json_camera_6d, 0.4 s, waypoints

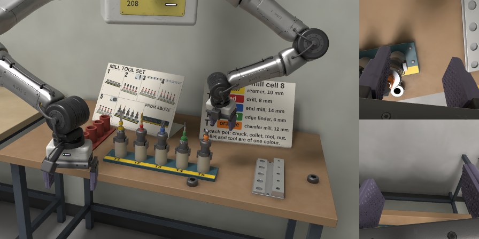R -260 150 904, -6 93 37, -100 -4 -4, 94. L 161 11 1391, 17 73 67, 82 27 -50, 64. Base. Camera 736, 6 -92 -38
{"right": {"position": [-0.260, 0.150, 0.904], "rotation": [0.017, 0.374, -0.927, -0.998, -0.045, -0.036], "gripper": 0.094}, "left": {"position": [0.161, 0.011, 1.391], "rotation": [0.541, -0.632, 0.555, 0.824, 0.266, -0.499], "gripper": 0.064}, "base": [0.000, 0.000, 0.000]}

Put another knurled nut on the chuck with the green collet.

{"right": {"position": [-0.260, 0.150, 0.905], "rotation": [0.017, 0.375, -0.927, -0.998, -0.046, -0.036], "gripper": 0.094}, "left": {"position": [0.304, 0.054, 1.393], "rotation": [0.517, -0.640, 0.569, 0.841, 0.254, -0.478], "gripper": 0.065}, "base": [0.000, 0.000, 0.000]}
